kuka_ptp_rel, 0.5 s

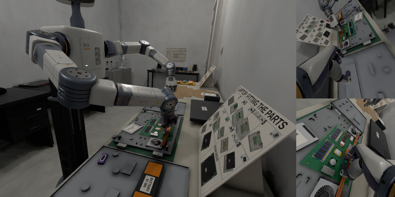R joints 68 25 -87 73 98 -56 -52, 564 -37 8, 1 -8 -100, -2 100 -8, 10, tips 18 29 107, 18 65 108, 7 43 71, -10 40 63, -22 40 55. L joints 106 67 -132 96 -46 44 107, 495 323 91, 0 0 -100, -27 96 0, 34, tips 15 -13 109, 15 -80 110, 6 -44 75, -10 -40 66, -21 -39 60. Torso joints 713. Base. Camera 693 -665 380, -32 90 -30, 94 34 3

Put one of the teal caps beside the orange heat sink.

R: PTP_REL {A1 -0.67, A2 1.20, A3 1.77, A4 0.86, A5 1.73, A6 0.29, A7 -1.64}
R: GRIP(2.8)
R: SET_thumb({thumb_x -0.7, thumb_y 5.3, thumb_z -0.1})
R: SET_index({index_x 1.0, index_y -6.7, index_z 0.9})
R: SET_middle({middle_x 0.0, middle_y 0.0, middle_z 2.5})
R: SET_ring({ring_x 0.1, ring_y -0.3, ring_z 3.0})
R: SET_little({little_x -0.4, little_y 0.0, little_z 3.0})
L: GRIP(33.4)
